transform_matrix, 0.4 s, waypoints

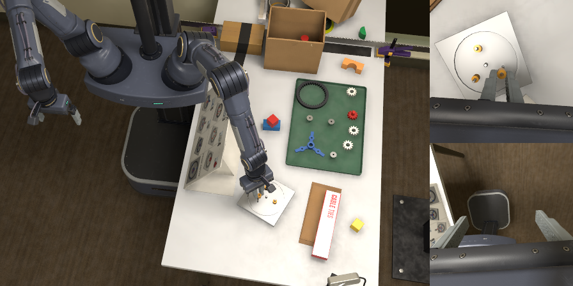R 409 -177 439, 0 0 -100, 0 -100 0, 110. L 451 463 83, 17 12 -98, 59 -80 1, 14. Base. Camera 1100 453 1792, -44 -9 -90, -13 99 -4
right matrix: 1.000 0.000 -0.002 0.409 0.000 -1.000 -0.001 -0.177 -0.002 0.001 -1.000 0.439; gripper: 0.110
left matrix: 0.786 0.595 0.170 0.451 0.583 -0.804 0.120 0.463 0.208 0.005 -0.978 0.083; gripper: 0.014
base: 0.000 0.000 0.000

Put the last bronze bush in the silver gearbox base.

right matrix: 1.000 0.000 -0.001 0.409 0.000 -1.000 0.000 -0.177 -0.001 0.000 -1.000 0.439
left matrix: 0.789 0.591 0.170 0.453 0.579 -0.807 0.119 0.460 0.207 0.004 -0.978 0.073; gripper: 0.000
